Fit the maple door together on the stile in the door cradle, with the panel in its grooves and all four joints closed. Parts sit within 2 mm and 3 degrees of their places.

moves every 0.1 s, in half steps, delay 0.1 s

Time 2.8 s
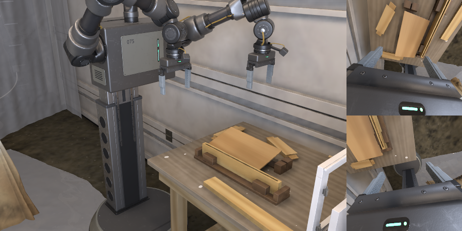C523 R500604555500600500422500437110e451506525 L583604568500600500422500437110e587529628

hold
L494494498
L485484494e484476496
L467468485e467454490
L450450475e451434482
L432432466e435420475
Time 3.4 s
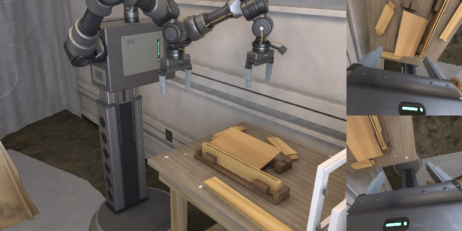C523 R501604555500600500422500437110e451507525 L581601567500600500422500437110e584524627

L419420461e421414472
L410416460e417426471
L406414460e411432471
L406416460e409440470
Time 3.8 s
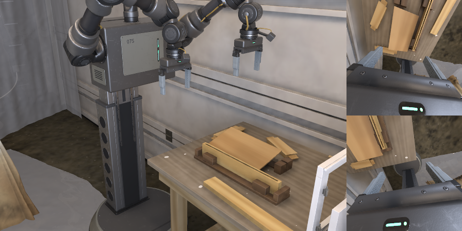C523 R500604555500600500422500437110e451506525 L568589560500600500422500437110e569509622

L406418460e409450470
L410426462e416464468
L420434463e417470471
L438450470e426472481
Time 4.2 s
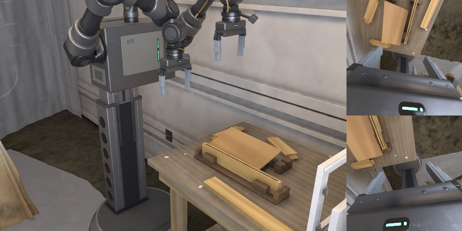C523 R500604555500600500422500437110e451507525 L548570552500600500422500437110e552499616

L458466480e442478489
L476480489
hold
hold
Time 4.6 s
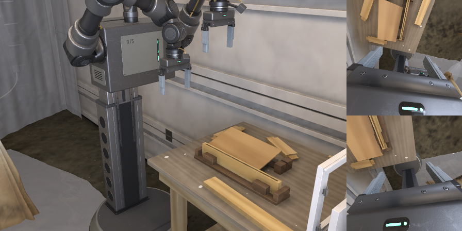C523 R500604555500600500422500437110e451506525 L538563547500600500422500437110e540495613

hold
hold
B500500501
B500500506
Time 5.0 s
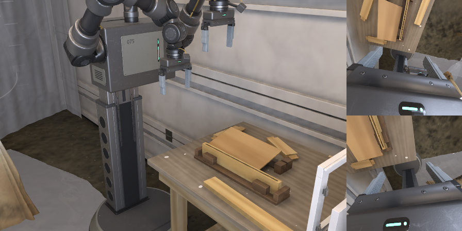C523 R500604555500600500422500437110e451507525 L538562547500600500422500437110e540495613

B500500515
B500500526
L503500503 B500500537
R503500503 B500500547
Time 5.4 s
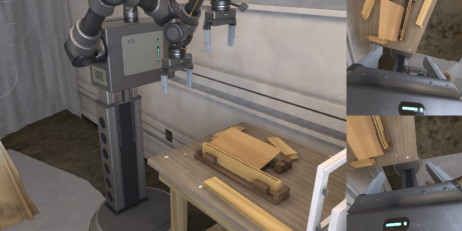C523 R503604557500600500424500435110e455507525 L541562550500600500424500435110e540495616

B500500556
L501500503 B500500563
L501500503 B500500569
B500500575
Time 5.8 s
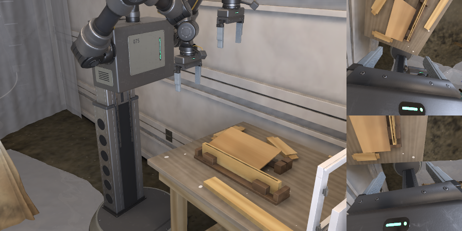C523 R514604567500600500435500424110e472507528 L553563566500600500435500424110e542495631

B500500579
L499498502 B500500583
R499498502 L499498502 B500500585
B500500586
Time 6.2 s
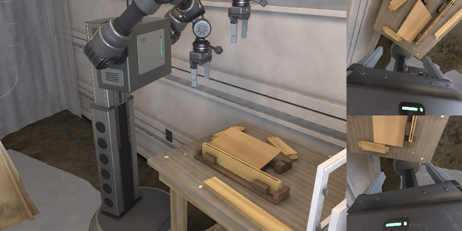C523 R528604584500600500454500411110e495507537 L566563591500600500454500411110e541495653

B500500584
B500500583
B500500579
B500500572
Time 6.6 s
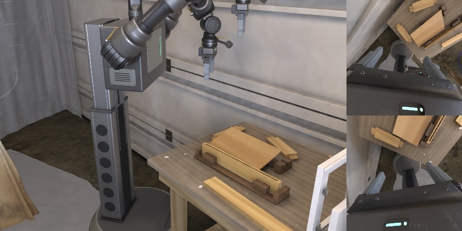C523 R538603605500600500476500403110e517506551 L573562622500600500476500403110e534494675

B500500567
B500500560
B500500551
L499500497 B500500542
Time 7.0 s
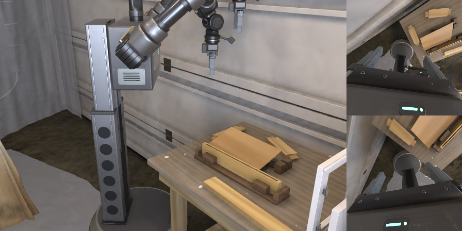C523 R542603622500600500493500400110e532506566 L573562644500600500493500400110e525494691

B500500532
R499500497 B500500521
R500500496 L500500496 B500500511
hold
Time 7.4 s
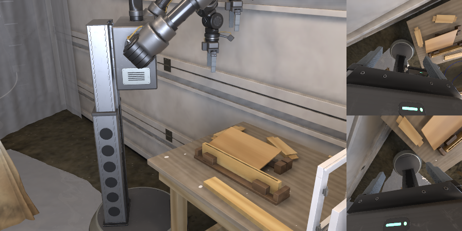C523 R543603633500600500505500400110e538506575 L571562659500600500505500400110e519494699

hold
hold
R500500500 L500500500
hold
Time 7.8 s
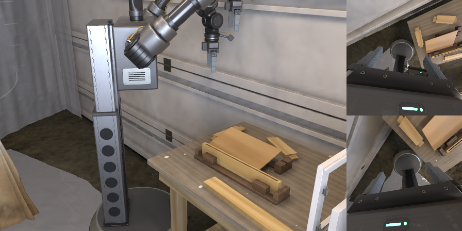C523 R543603633500600500506500400110e538506576 L571563659500600500506500400110e518495699

hold
R503508499501508498474
R506518496503520499500
R511534493503536497500
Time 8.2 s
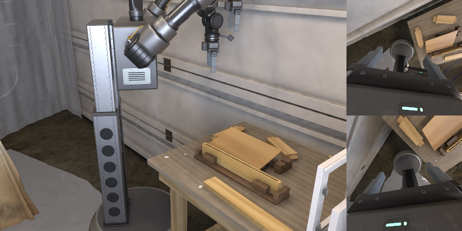C523 R543604633500600500504500400109e539507575 L571563659500600500506500400110e518495699

R517546489506552496500
R522560487508566497500
R525570486510578495500
R525576484510582495500e537554493
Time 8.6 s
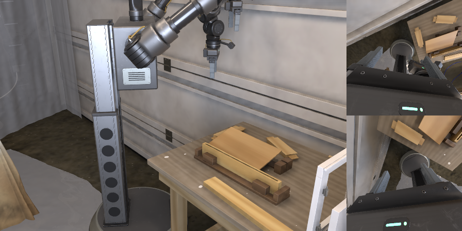C523 R545611632503600503478503402084e544513574 L571563659500600500506500400110e518495699

R523576483510582495500e533554491
R522574482512582496500e532558489
R522574482514582497500e532564484
R522572481515582499500e530564482
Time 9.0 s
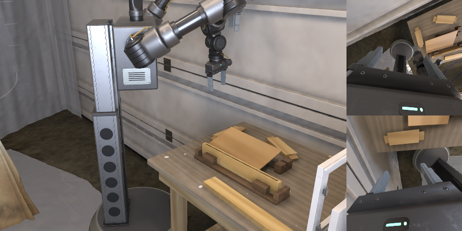C523 R551627628509599507426511434084e551525572 L571563659500600500506500400110e518495699

R522574481517582500500e529566479
R524570481517582500500
R522572481519582501500
R522570481521580501500
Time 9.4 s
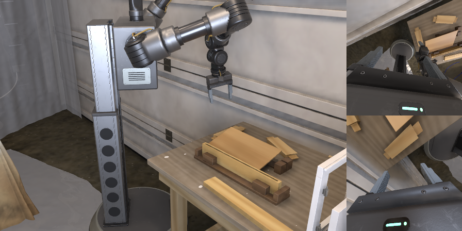C523 R555640625513598511404516478084e557538568 L571563659500600500506500400110e518494699

R520570480520580503500
R521570478522580504500
R521572478522578504500e509574465
R520572480522570504500e505574465
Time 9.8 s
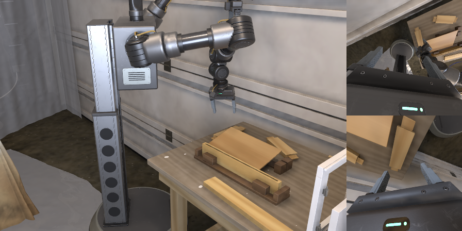C523 R560656621519597516409512540084e560553561 L571563659500600500506500400110e518495699

R518570486518558504500
R516564491514544503500
R514552497510528502500
R510538502504514500500
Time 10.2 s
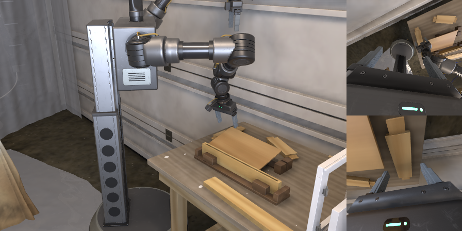C523 R563670617524595519433502575084e561567556 L571562659500600500506500400110e518495699

R507524503
R503512503500500500500
hold
hold
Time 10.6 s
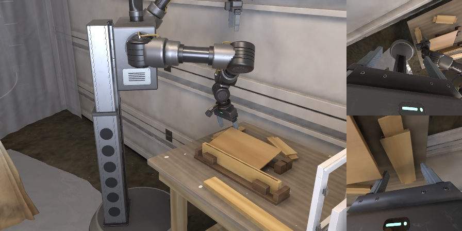C523 R565675618525595519438500579084e561573555 L571563659500600500506500400110e518495699

hold
R500510504
R504520506
R507528509
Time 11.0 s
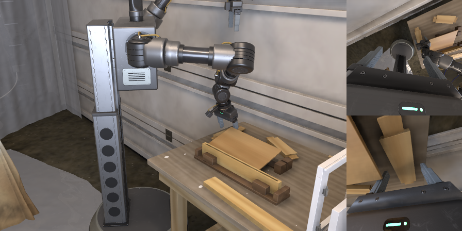C523 R565676618525595519438500579084e561573555 L571563659500600500506500400110e518495699

R508526507500500500460
R505518504500500500460
R502508501500500500460
R500502500501500498462
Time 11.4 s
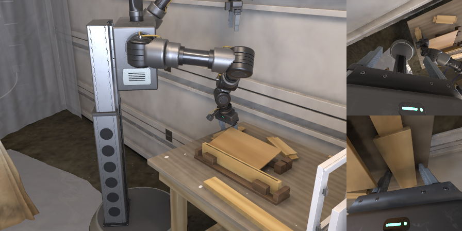C523 R567681619524595519438500579067e561577557 L571563659500600500506500400110e518495698

hold
hold
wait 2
R499490502500500500500
R499476502
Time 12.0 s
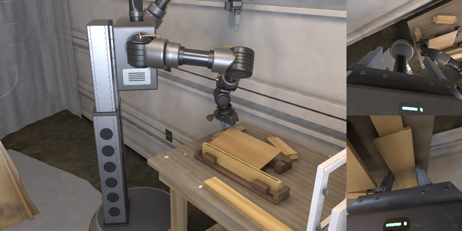C523 R567681619525595519438500579055e561578557 L571563659500600500506500400110e518495699

R500454504e503458503
R499436502e504442501
R502416501502504501500e500426496
R508404497504510500500
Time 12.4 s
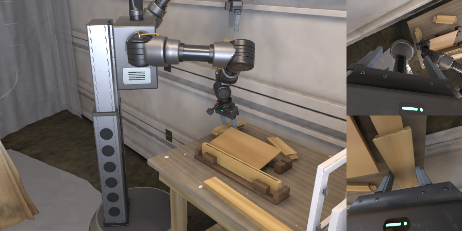C523 R566672620525595520438500579055e561571557 L571563659500600500506500400110e519494699

R521394491511522500500
R535388481517536500500
R545386470527550502500
R555386461532558501500e461436411
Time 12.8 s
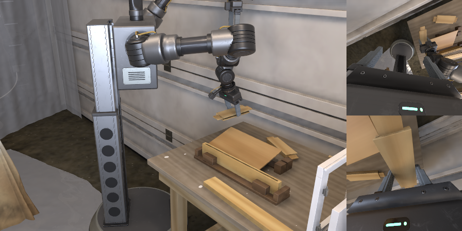C523 R570654618528593522450494586055e559556550 L571563659500600500506500400110e519494699

R559388452537566503500e452446401
R557394446541568505500e446458400
R551402438545568506500e440476392
R546414430547566507500e436490392
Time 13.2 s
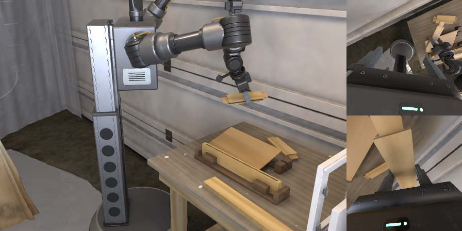C523 R582629607539587532496467594055e550545532 L571563659500600500506500400110e518495699

R538428422548564509500
R535438413551564511500
R528450408553562513500
R523462400555560514500
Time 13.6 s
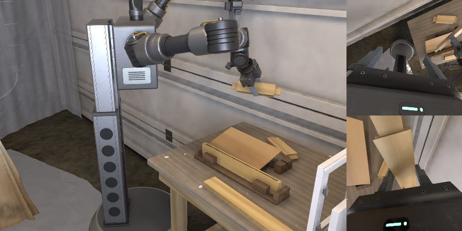C523 R590615592549577540537440571055e536546510 L571563659500600500506500400110e519494699

R518472396556556515500
R514482388558556516500
R508494381559554518500
R501504379561550519500
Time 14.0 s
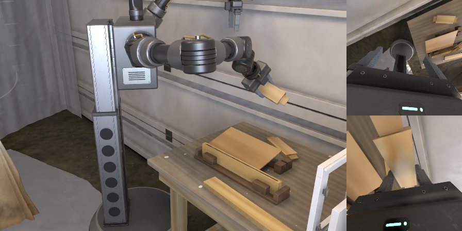C523 R593610571558566547564427524055e517556492 L571563659500600500506500400110e519494699

R496512375563546520500
R492520373561544521500
R489528372561540521500
R485536370559536520500
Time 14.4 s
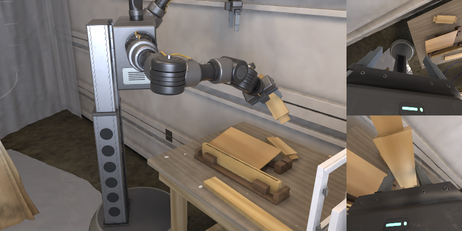C523 R593613546566554553573438472055e495566480 L571563659500600500506500400110e519494699

R482544371557532519500
R481546375556530521500
R478550378554528520500
R477554380552524520500
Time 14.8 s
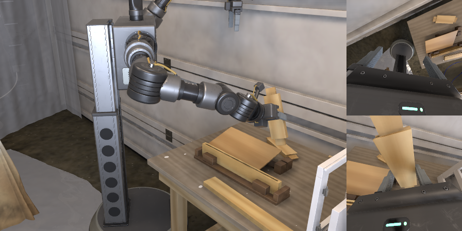C523 R590621524570544556571462441055e480571477 L571563659500600500506500400110e519494699

R478558393545520517500
R482558412537514514500
R488552442524508509500
R492544465515504506500
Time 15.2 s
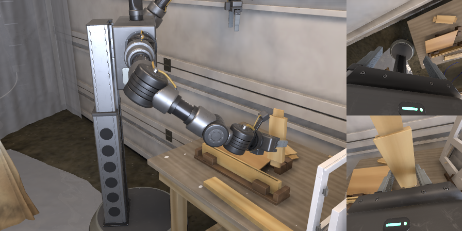C523 R585633501573533559564495423055e479573477 L571562659500600500506500400110e519494699

R497528486508500501500
R497518497
R500508500
hold
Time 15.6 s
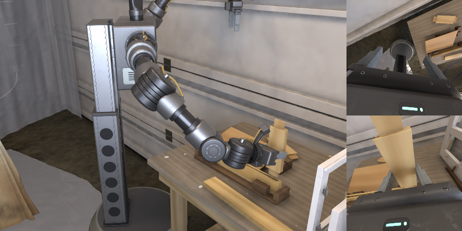C523 R584639497573531561564500423055e484576478 L571563659500600500506500400110e519494699

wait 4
R499498502
hold
hold
hold
R502504501
R502510501500502500500
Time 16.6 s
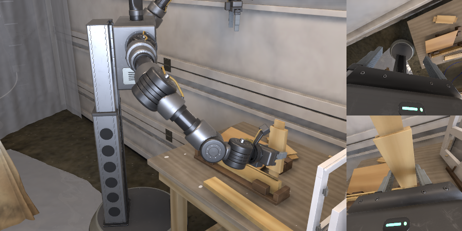C523 R584639498573531561564500423055e485576478 L571563659500600500506500400110e519494699

R502512501
R500508500500504500500
R500502500500504500500
hold
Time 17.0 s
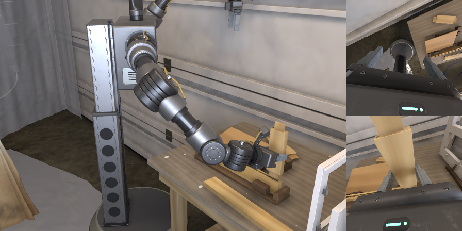C523 R585641498574531560563500422055e486577479 L571563659500600500506500400110e519494699

hold
hold
hold
R499502502
R497506501
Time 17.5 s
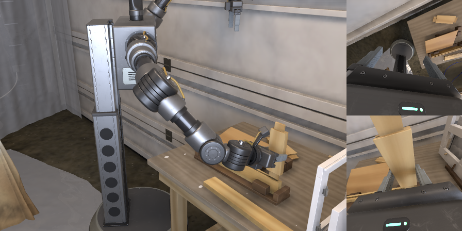C523 R585641498575531559562500421055e485577478 L571563659500600500506500400110e519494699

R497510501
R500510500
R502510501
R499512502
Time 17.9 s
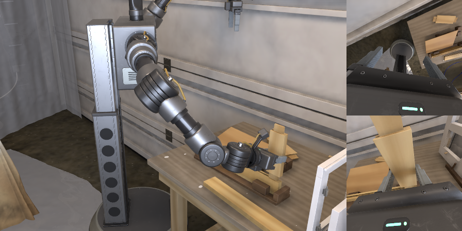C523 R585643497575531559562500421055e486577479 L571563659500600500506500400110e519494699

R499512502
R499510502
R500510500
R500510500
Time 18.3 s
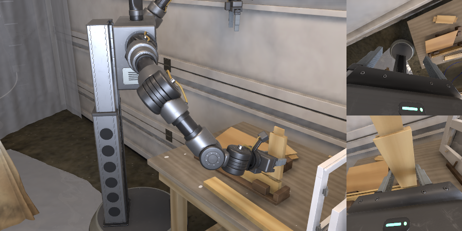C523 R585645498575531559562500421055e488579479 L571563659500600500506500400110e519494699

R500510500
R499510502
R500510500
R500510500
